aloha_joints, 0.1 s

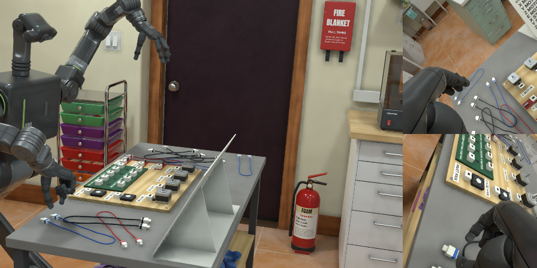R joints 121 68 -123 88 -44 68 104, 461 -353 912, 0 0 -100, 14 99 0, 13, tips 15 27 124, 15 66 126, 6 44 74, -10 40 66, -22 39 60. L joints 4 137 39 99 124 -76 35, 405 266 1262, 0 0 -100, -100 0 0, 96, tips 15 12 123, 21 -106 124, 4 -106 125, -13 -107 122, -28 -104 102. Torso joints 230. Base. Camera 1382 -1501 1498, -38 89 -25, 91 40 5
[0.068, 2.385, 0.683, 1.724, 2.157, -1.334, 0.613, 1.00, 0.015, 0.012, 0.123, 0.021, -0.106, 0.124, 0.004, -0.106, 0.125, -0.013, -0.107, 0.122, -0.028, -0.104, 0.102, 2.104, 1.191, -2.152, 1.527, -0.769, 1.188, 1.813, 0.14, 0.015, 0.027, 0.124, 0.015, 0.066, 0.126, 0.006, 0.044, 0.074, -0.010, 0.040, 0.066, -0.022, 0.039, 0.060, 0.230, 0.000, 0.000, 0.000]

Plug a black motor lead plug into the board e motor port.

[0.068, 2.385, 0.683, 1.723, 2.157, -1.334, 0.613, 1.00, 0.015, 0.012, 0.123, 0.021, -0.106, 0.124, 0.004, -0.106, 0.125, -0.013, -0.107, 0.122, -0.028, -0.104, 0.102, 2.083, 1.190, -2.154, 1.529, -0.771, 1.169, 1.801, 0.14, 0.015, 0.026, 0.125, 0.016, 0.066, 0.126, 0.006, 0.044, 0.074, -0.010, 0.041, 0.066, -0.021, 0.039, 0.060, 0.230, 0.000, 0.000, 0.000]
